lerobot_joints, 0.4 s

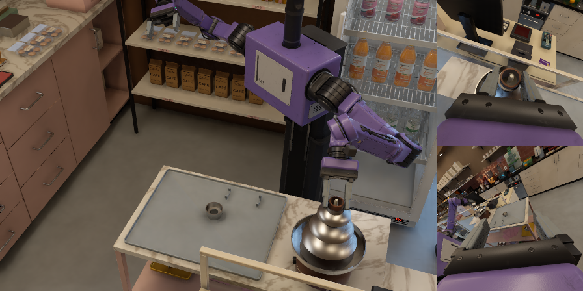R joints 143 117 79 124 114 80 -36, 379 -341 381, 59 77 -23, 70 -63 -32, 94. L joints 149 110 63 121 12 109 10, 440 598 283, 59 55 -59, 69 -73 1, 46. Torso joints 792. Camera 1274 1179 1319, -46 -61 -65, -79 61 0
{"right_j1.pos": 142.5, "right_j2.pos": 117.1, "right_j3.pos": 79.0, "right_j4.pos": 124.4, "right_j5.pos": 114.0, "right_j6.pos": 80.2, "right_j7.pos": -35.5, "right_grip.pos": 100, "left_j1.pos": 149.2, "left_j2.pos": 109.8, "left_j3.pos": 62.9, "left_j4.pos": 120.5, "left_j5.pos": 11.6, "left_j6.pos": 108.6, "left_j7.pos": 10.2, "left_grip.pos": 48, "t1.pos": 791.6}

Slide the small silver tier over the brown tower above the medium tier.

{"right_j1.pos": 142.5, "right_j2.pos": 116.9, "right_j3.pos": 78.9, "right_j4.pos": 124.4, "right_j5.pos": 114.0, "right_j6.pos": 80.1, "right_j7.pos": -35.4, "right_grip.pos": 100, "left_j1.pos": 149.0, "left_j2.pos": 110.7, "left_j3.pos": 62.1, "left_j4.pos": 120.9, "left_j5.pos": 11.4, "left_j6.pos": 107.5, "left_j7.pos": 10.9, "left_grip.pos": 38, "t1.pos": 791.5}
